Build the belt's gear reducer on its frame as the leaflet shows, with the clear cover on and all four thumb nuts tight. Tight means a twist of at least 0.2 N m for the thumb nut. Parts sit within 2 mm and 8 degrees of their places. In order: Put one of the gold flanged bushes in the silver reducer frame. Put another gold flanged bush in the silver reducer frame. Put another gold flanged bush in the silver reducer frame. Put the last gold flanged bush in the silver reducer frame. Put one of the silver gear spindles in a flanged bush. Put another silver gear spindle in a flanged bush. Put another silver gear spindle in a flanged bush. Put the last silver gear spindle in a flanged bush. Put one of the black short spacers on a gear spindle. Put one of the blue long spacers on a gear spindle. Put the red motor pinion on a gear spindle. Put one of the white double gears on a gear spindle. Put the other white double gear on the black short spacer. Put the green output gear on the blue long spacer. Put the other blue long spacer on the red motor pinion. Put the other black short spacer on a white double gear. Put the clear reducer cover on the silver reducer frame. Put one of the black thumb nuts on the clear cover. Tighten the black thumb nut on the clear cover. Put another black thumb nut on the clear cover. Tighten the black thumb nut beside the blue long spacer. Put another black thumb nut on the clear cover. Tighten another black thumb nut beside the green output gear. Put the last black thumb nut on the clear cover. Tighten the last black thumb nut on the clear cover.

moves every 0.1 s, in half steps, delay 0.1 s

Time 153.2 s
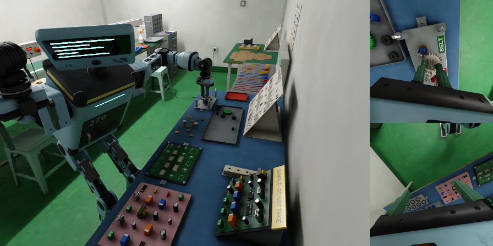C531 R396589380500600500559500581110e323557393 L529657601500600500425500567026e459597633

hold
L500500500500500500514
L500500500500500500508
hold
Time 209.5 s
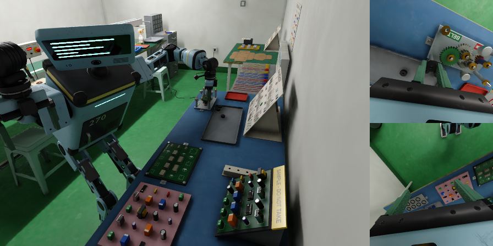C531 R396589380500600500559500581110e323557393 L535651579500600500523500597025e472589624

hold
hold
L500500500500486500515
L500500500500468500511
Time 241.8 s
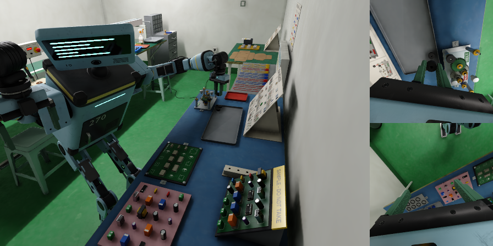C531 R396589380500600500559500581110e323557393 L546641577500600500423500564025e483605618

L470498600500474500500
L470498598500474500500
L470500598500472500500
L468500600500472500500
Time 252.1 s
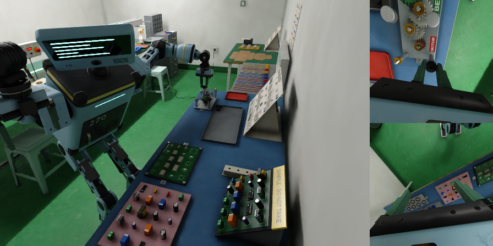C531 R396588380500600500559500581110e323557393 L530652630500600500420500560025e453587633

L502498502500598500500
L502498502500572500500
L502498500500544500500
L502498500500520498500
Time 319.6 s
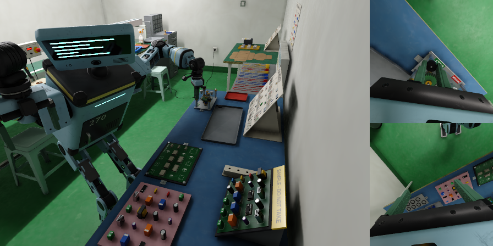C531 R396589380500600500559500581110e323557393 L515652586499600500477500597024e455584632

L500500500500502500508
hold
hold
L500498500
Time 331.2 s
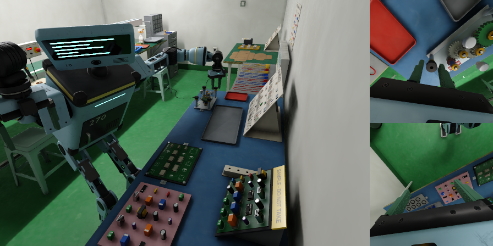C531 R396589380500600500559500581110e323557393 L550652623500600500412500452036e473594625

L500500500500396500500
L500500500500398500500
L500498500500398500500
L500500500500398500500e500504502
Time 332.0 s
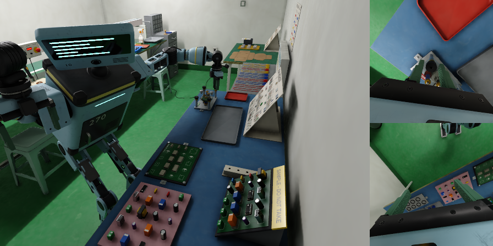C531 R396589380500600500559500581110e323557393 L550651623500600500547499412036e473594625

L500500500500398500500
L500500500502398500500
L500500500500398502500
L500500500500398500500e502502500
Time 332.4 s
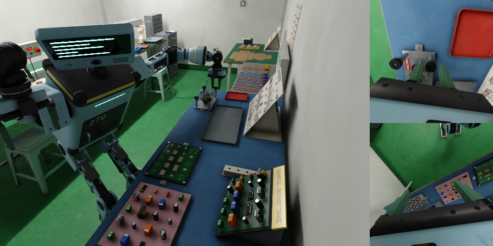C531 R396589380500600500559500581110e323557393 L550652623500600500595500470036e473593625

L500500500500398500500
L500500500500396500500
L500500500500396500500
L500500500500398500500
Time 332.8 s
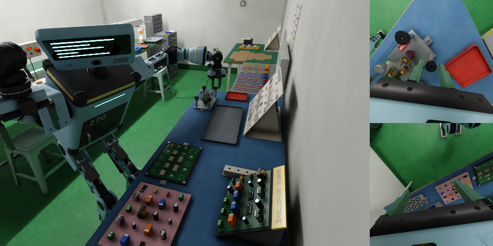C531 R396589380500600500559500581110e323557393 L550652623500600500589500546036e473593625

L500500500500398502500e498506500
L500500500500404502500
L500500500500436500500
L498500500500470500500
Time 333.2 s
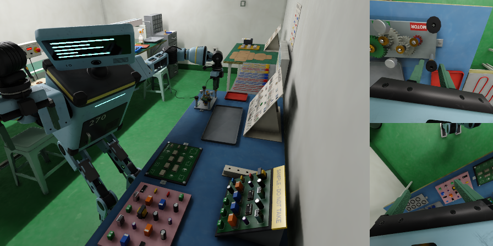C531 R396589380500600500559500581110e323557393 L550652623500600500536500593036e473593625

L498500502500486500500
L497502506498490500500e498476496
L497502506498490500500e502446486
L500498498500494500483e510438477
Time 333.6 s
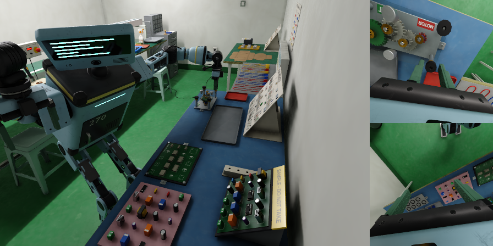C531 R396589380500600500559500581110e323557393 L549652624500600499525501597036e473587624

L503498492502508500500e508464483
L504500496500528500500e503492494
L504500500498560498500
L502500500500590498491
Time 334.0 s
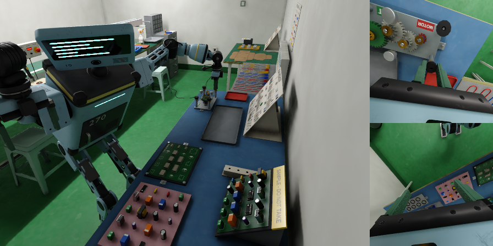C531 R396589380500600500559500581110e323557393 L549652623500600500538500593024e474583622

L502500500500602498500
L502500500500604498500
L502500498500604498500e499518508
L502500498498604500500
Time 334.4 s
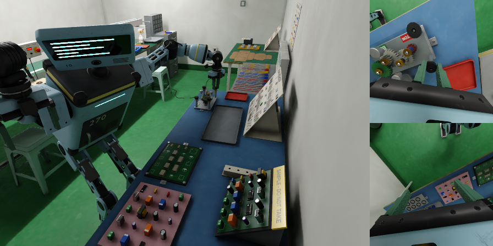C531 R396589380500600500559500581110e323557393 L550652623500600501591500542024e473585623

L502498498498604500500
L500498498498602500500
L500498498498602500500
L500498498498604500500
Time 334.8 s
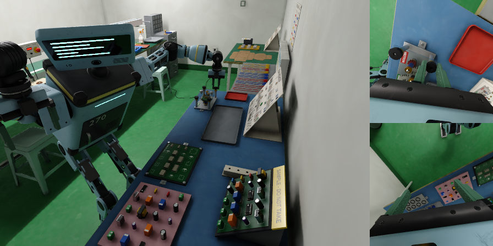C531 R396589380500600500559500581110e323557393 L550652623500600501594500466024e473587623

L500498498498604500500
L498498498498602500500e498512504
L498498498498602500500
L498498498498604500500
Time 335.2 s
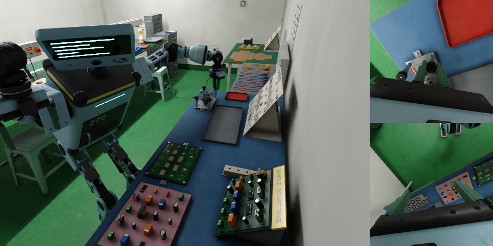C531 R396589380500600500559500581110e323557393 L550652623500600500542500409024e473589624

L498498498498604500500
L498498500500602500500
L498498500500602500500
L498498500500602500500
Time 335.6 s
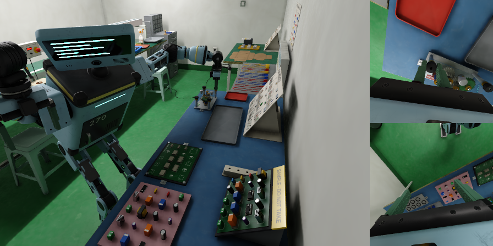C531 R396589380500600500559500581110e323557393 L550652623500600500466500406024e473590624

L498498502500602500500
L498498502498604500500e496512504
L498498502500604500500
L498498502500602500500
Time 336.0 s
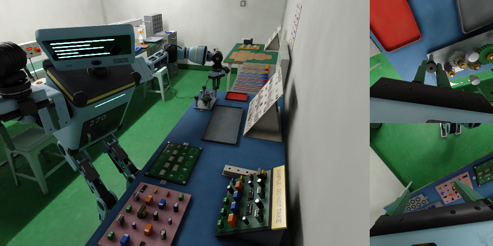C531 R396589380500600500559500581110e323557393 L550652622500600500410500457024e473591625

L500498504500602500500
L500498504500602500500
L500498504500602500500
L500498504500602500500
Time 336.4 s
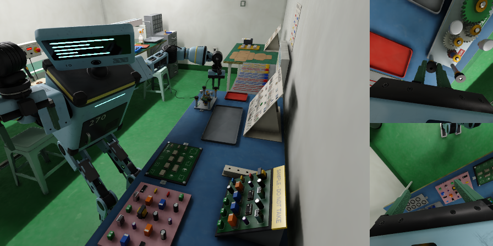C531 R396589380500600500559500581110e323557393 L549652622500600500405500532024e473591625

L502498504500604500500
L502498504500598500500
L502498502500572500500e500512502
L502498502500544500500
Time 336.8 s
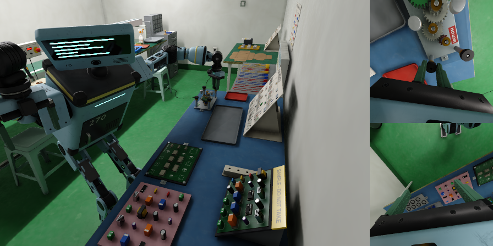C531 R396589380500600500559500581110e323557393 L549652623500600500452500588024e472592625

L504498502500520500500
L504498502500506500500
hold
hold
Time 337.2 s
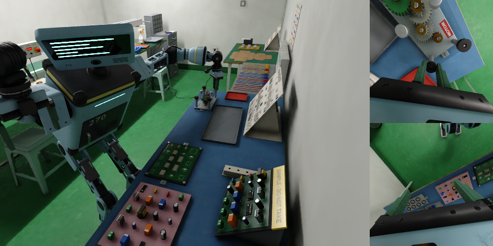C531 R396589380500600500559500581110e323557393 L549652623500600500465500594024e473593625

L500500500500500500500
hold
hold
hold
L502500500500484500515
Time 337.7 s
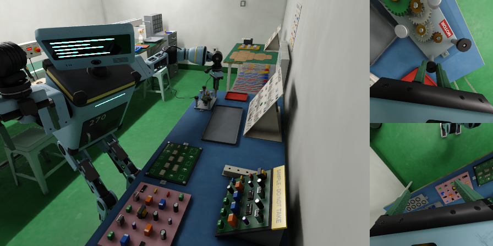C531 R396589380500600500559500581110e323557393 L549652623500600500465500594024e473593625

L504498502500466500512
L502498502500438500500
L500500500500412500500
L500500500502400500500
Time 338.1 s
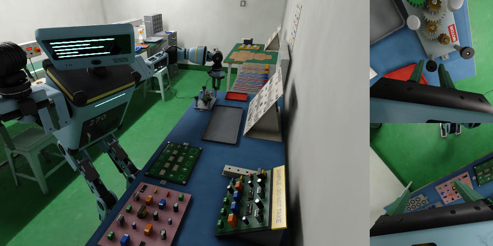C531 R396589380500600500559500581110e323557393 L550652623500600500428500569036e473592625

L500500500500398500500
L500500500500398500500e502500500
L500500500500396500500
L500500498500396500500
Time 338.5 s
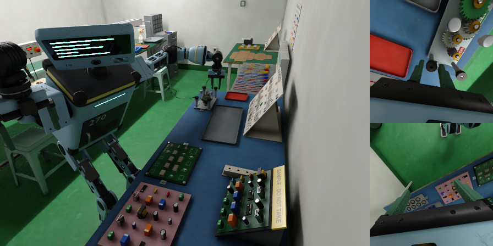C531 R396589380500600500559500581110e323557393 L550652623500600500400500498036e473592625

L500500500500398500500
L500500500500398500500
L500500500500396500500e502500500
L500500500500396500500
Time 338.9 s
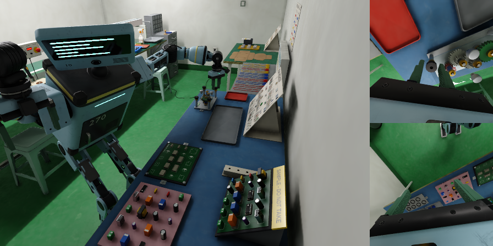C531 R396589380500600500559500581110e323557393 L550652623500600500423500436036e473590625

L500500500500398500500
L500500500500398500500
L500500500500398500500e502500500
L500500500500398502500
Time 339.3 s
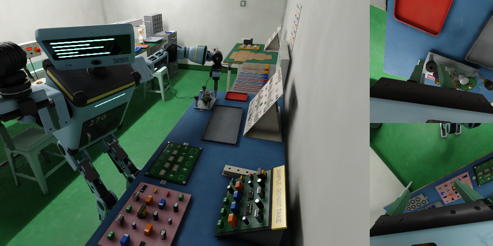C531 R396589380500600500559500581110e323557393 L550652623500600500500500400036e473590624

L500500500500396502500
L500500500500396500500
L500500500500398500500
L500500500500398500500e500498500
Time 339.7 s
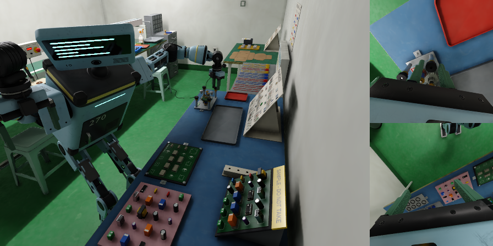C531 R396589380500600500559500581110e323557393 L550652623500600500571500429036e473588624

L500500500502396500500
L500500500500396500500
L500500500500398500500
L500500500500398502500
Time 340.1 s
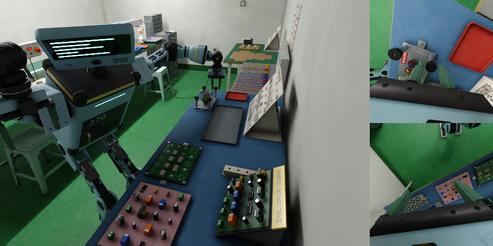C531 R396589380500600500559500581110e323557393 L550652623501600500600499500036e473587624

L500500500500398502500e502498498
L500500500500398500500
L500500500500398500500
L500500500500396500500
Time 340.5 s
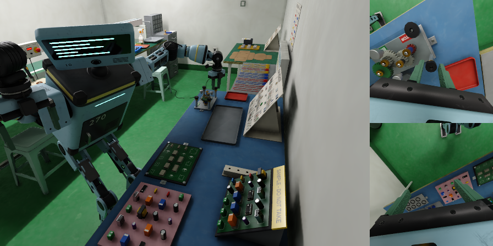C531 R396589380500600500559500581110e323557393 L550652623500600500571500570036e473585623

L500500500500402500500
L498500500500428500500
L500500500500458500483
L500500500500492500500
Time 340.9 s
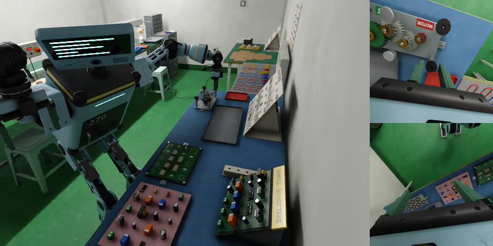C531 R396589380500600500559500581110e323557393 L550652623500600500524500597032e474583622

L500500500500524500500
L500500500500560500500
L500500500500584500500
L500500500500572500500
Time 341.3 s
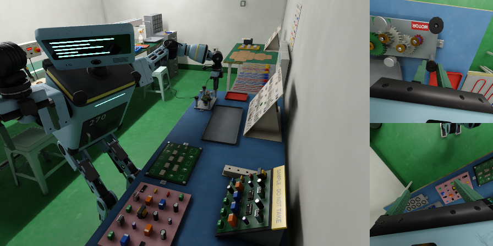C531 R396589380500600500559500581110e323557393 L550652623500600500559500581025e474584622

L500500500500548500490
L500500500500536500500
L500500500500534500500e498510504
L500500500500534500500
